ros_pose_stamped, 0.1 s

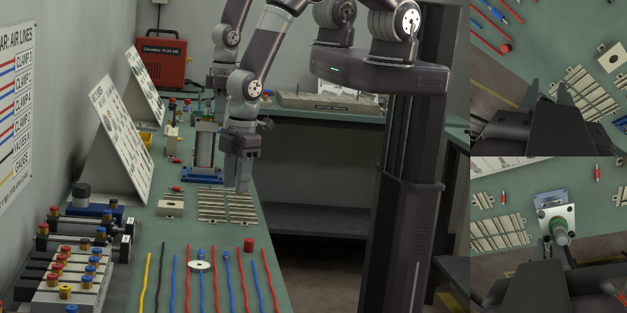R 412 -88 185, 0 0 -100, -22 -98 0, 18. L 473 339 111, 0 0 -100, 34 -94 0, 39. Base. Camera 930 1868 543, -27 -93 -22, -96 26 9
right_pose: {position: {x: 0.4117, y: -0.0876, z: 0.1848}, orientation: {x: -0.994, y: 0.110, z: -0.001, w: 0.001}}
right_gripper: {position: 0.0178}
left_pose: {position: {x: 0.4730, y: 0.3389, z: 0.1107}, orientation: {x: 0.985, y: 0.173, z: 0.000, w: 0.002}}
left_gripper: {position: 0.0387}
base: {forward: 0.0000, left: 0.0000, turn_left: 0.000}

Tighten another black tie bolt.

right_pose: {position: {x: 0.4109, y: -0.0875, z: 0.1840}, orientation: {x: -0.997, y: 0.075, z: -0.001, w: 0.000}}
right_gripper: {position: 0.0000}
left_pose: {position: {x: 0.4731, y: 0.3389, z: 0.1106}, orientation: {x: 0.985, y: 0.173, z: 0.000, w: 0.001}}
base: {forward: 0.0000, left: 0.0001, turn_left: 0.000}
